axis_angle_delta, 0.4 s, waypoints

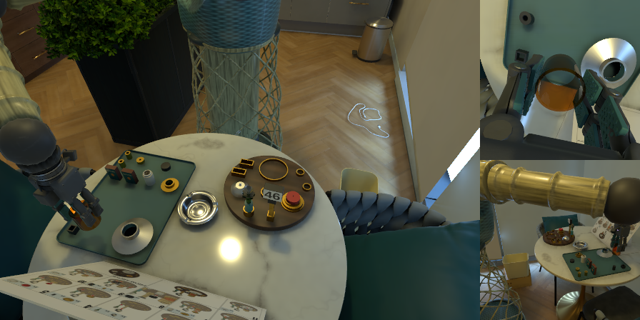R 715 -536 864, 1 0 -100, 47 88 0, 50. Camera 1169 -229 1431, -68 13 -72, 22 98 -3

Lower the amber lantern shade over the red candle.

position: -1.2 8.5 2.4; rotation: -0.34 0.94 -0.04 0.2; gripper: 4.5
